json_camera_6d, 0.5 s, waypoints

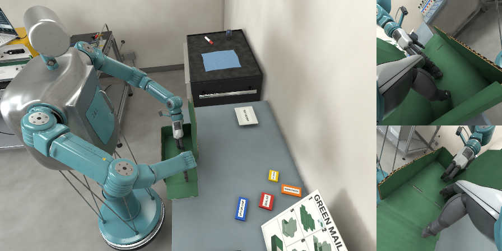R -9 210 1156, 9 72 69, -5 -69 72, 96, tips 15 -13 122, 22 108 123, 5 106 126. L -43 97 1290, 16 69 70, -12 -69 71, 44, tips 16 -15 124, 21 -72 125, 4 -76 125. Base. Camera 988, -9 -71 -70
{"right": {"position": [-0.009, 0.210, 1.156], "rotation": [-0.995, 0.099, 0.032, -0.046, -0.691, 0.721], "gripper": 0.096, "thumb": [0.015, -0.013, 0.122], "index": [0.022, 0.108, 0.123], "middle": [0.005, 0.106, 0.126]}, "left": {"position": [-0.043, 0.097, 1.290], "rotation": [-0.979, 0.200, 0.028, -0.121, -0.691, 0.712], "gripper": 0.044, "thumb": [0.016, -0.015, 0.124], "index": [0.021, -0.072, 0.125], "middle": [0.004, -0.076, 0.125]}, "base": [0.000, 0.000, 0.000]}

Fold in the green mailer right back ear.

{"right": {"position": [-0.013, 0.246, 1.123], "rotation": [-0.995, 0.099, 0.032, -0.045, -0.692, 0.720], "gripper": 0.096, "thumb": [0.015, -0.013, 0.123], "index": [0.022, 0.106, 0.124], "middle": [0.004, 0.107, 0.126]}, "left": {"position": [-0.044, 0.106, 1.304], "rotation": [-0.980, 0.196, 0.028, -0.119, -0.695, 0.709], "gripper": 0.029, "thumb": [0.016, -0.021, 0.124], "index": [0.021, -0.075, 0.125], "middle": [0.004, -0.076, 0.125]}, "base": [0.000, -0.001, 0.000]}
